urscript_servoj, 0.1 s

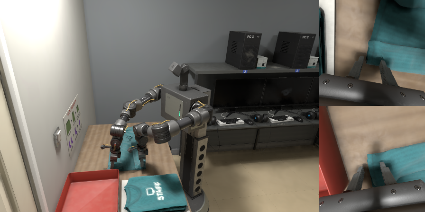R joints 84 -13 -107 39 -76 -5 -12, 638 -25 53, 17 -14 -98, -42 -91 5, 42. L joints 89 10 -109 104 -69 -4 -22, 449 66 55, -2 -5 -100, -41 -91 5, 42. Torso joints 749. Base. Camera 1041 1160 1025, -51 -76 -39, -84 55 2
servoj([1.4629, -0.2201, -1.8634, 0.6861, -1.3253, -0.0828, -0.2024]) # right
rq_move(157) # right
servoj([1.5478, 0.1831, -1.8995, 1.8069, -1.2037, -0.0780, -0.3904]) # left
rq_move(158) # left
set_torso([0.749])
set_base([0.000, 0.000, 0.0000])

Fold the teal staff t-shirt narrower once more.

servoj([1.4484, -0.2280, -1.8740, 0.6640, -1.3111, -0.0817, -0.2128]) # right
servoj([1.5328, 0.1840, -1.9075, 1.7963, -1.1952, -0.0910, -0.4026]) # left
rq_move(149) # left
set_base([0.000, 0.000, 0.0005])
